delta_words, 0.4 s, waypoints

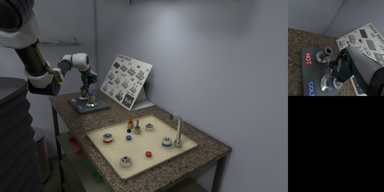R -316 402 1144, 1 100 7, 8 -7 99, 6, tips 17 32 107, 18 61 108, 7 45 63, -10 42 56, -22 42 51. Base. Camera 512, 2 36 93, 100 -5 0

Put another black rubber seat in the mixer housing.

R left 2 down 6 near 1 close 6t500504498i501494497m500500500r500500500l500500500 B500500500
